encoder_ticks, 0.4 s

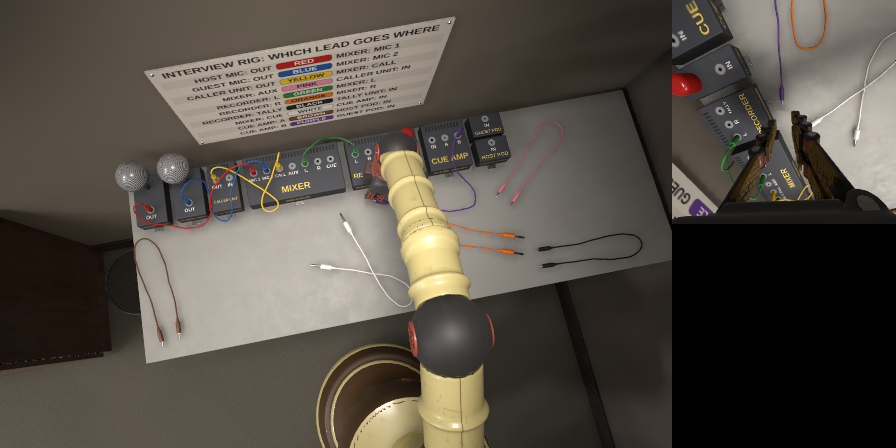R joints -12 26 25 77 6 50 -78, 674 162 135, 1 8 -100, -100 5 0, 24. Torso joints 199. Base. Camera 327 219 1294, 21 3 -98, 11 -99 -1
1910,2347,2331,2924,2113,2620,1157,24,199,0,0,2048

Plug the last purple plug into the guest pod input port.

1942,2378,2356,2924,2118,2566,1143,24,199,0,0,2048
